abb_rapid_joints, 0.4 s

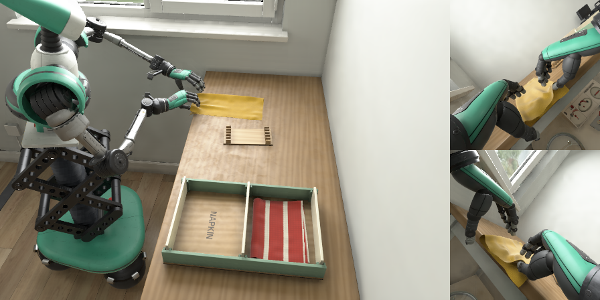R joints 32 11 -63 98 -51 -54 76, 547 94 30, 72 14 -68, 66 13 74, 14, tips 15 32 124, 21 61 125, 4 62 125, -13 62 122, -28 64 109. L joints 61 70 -78 105 20 4 49, 560 185 33, 44 -38 -81, -62 53 -58, 86, tips 15 4 124, 21 -98 125, 4 -97 125, -13 -98 121, -27 -96 106. Torso joints 212. Base. Camera 341 -1290 975, 19 73 -66, 97 -24 0
T_ROB_R: MoveAbsJ [32.5,11.3,-62.7,97.7,-51.4,-54.3,75.8], vmax, fine, tool0;
T_ROB_R: g_MoveTo 14.1;
T_ROB_R: Set_thumb [15.2,32.3,124.3];
T_ROB_R: Set_index [20.7,61.3,125.1];
T_ROB_R: Set_middle [4.1,61.6,125.1];
T_ROB_R: Set_ring [-12.7,61.9,121.6];
T_ROB_R: Set_little [-27.6,63.5,109.2];
T_ROB_L: MoveAbsJ [61.0,70.2,-78.5,105.0,20.4,4.2,49.1], vmax, fine, tool0;
T_ROB_L: g_MoveTo 86.1;
T_ROB_L: Set_thumb [14.6,3.9,124.5];
T_ROB_L: Set_index [21.1,-97.5,125.4];
T_ROB_L: Set_middle [3.7,-96.8,125.3];
T_ROB_L: Set_ring [-12.9,-97.9,121.4];
T_ROB_L: Set_little [-27.3,-96.3,106.4];
Set_torso [212.4];
Set_base [0.0,0.0,0.0];

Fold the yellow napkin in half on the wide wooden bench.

T_ROB_R: MoveAbsJ [32.5,9.8,-62.2,99.7,-44.9,-57.4,69.5], vmax, fine, tool0;
T_ROB_R: g_MoveTo 24.0;
T_ROB_R: Set_thumb [14.9,25.5,124.3];
T_ROB_R: Set_index [20.7,68.0,125.2];
T_ROB_R: Set_middle [4.1,68.2,125.1];
T_ROB_R: Set_ring [-12.7,68.5,121.6];
T_ROB_R: Set_little [-27.8,70.8,109.3];
T_ROB_L: Set_thumb [14.7,3.8,124.5];
T_ROB_L: Set_index [21.0,-96.6,125.4];
T_ROB_L: Set_middle [3.7,-97.0,125.3];
T_ROB_L: Set_ring [-12.8,-97.4,121.1];
T_ROB_L: Set_little [-27.6,-98.0,106.4];
Set_base [0.1,0.2,0.0];
